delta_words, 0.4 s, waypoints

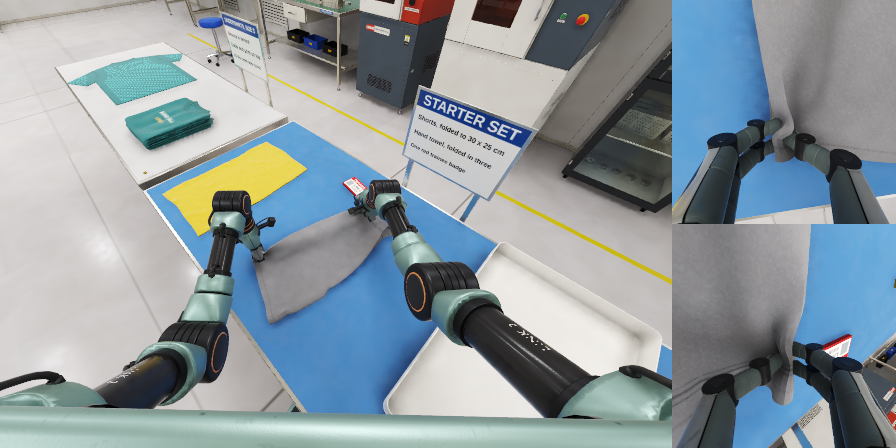R 96 677 605, -14 85 51, -47 -51 72, 5, tips 0 -10 142, 12 12 146, -12 13 146. L -241 683 418, 4 100 1, 50 -1 -87, 0, tips 0 7 143, 12 -9 145, -12 -9 145. Base. Head 1 51. Camera 714, 0 78 62, 100 0 0

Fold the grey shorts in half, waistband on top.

R left 2 up 1 away 3 tipaway 0 close 5t500515492i500485493m500486494 L left 1 away 1 tipaway 0t500486493i500511496m500511496 B500500500
